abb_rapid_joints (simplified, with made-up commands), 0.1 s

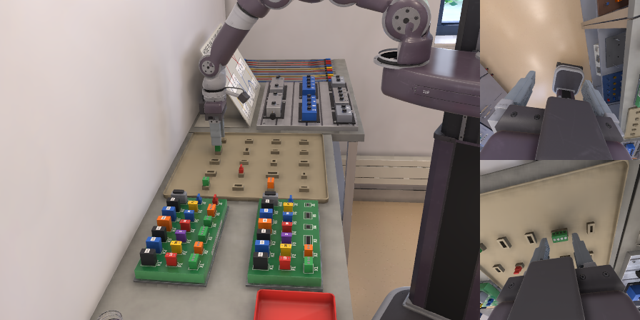R joints 71 63 18 62 0 37 -10, 225 -652 54, 0 1 -100, -87 -49 0, 47. L joints 1 37 24 76 0 44 -1, 523 195 193, 0 0 -100, 0 -100 0, 94. Torso joints 831. Base. Camera 1205 176 644, -70 -54 -46, -59 81 -4
T_ROB_R: MoveAbsJ [70.6,63.0,18.3,62.5,0.1,36.5,-9.8], v10, fine, tool0;
T_ROB_R: g_MoveTo 47.0;
T_ROB_L: MoveAbsJ [0.9,36.8,23.6,76.0,0.0,43.6,-0.9], v10, fine, tool0;
T_ROB_L: g_MoveTo 94.0;
Set_torso [831.1];
Set_base [0.0,0.0,0.0];

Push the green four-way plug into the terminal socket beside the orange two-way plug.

T_ROB_R: MoveAbsJ [70.6,65.4,18.4,61.0,0.0,35.1,-9.8], v150, fine, tool0;
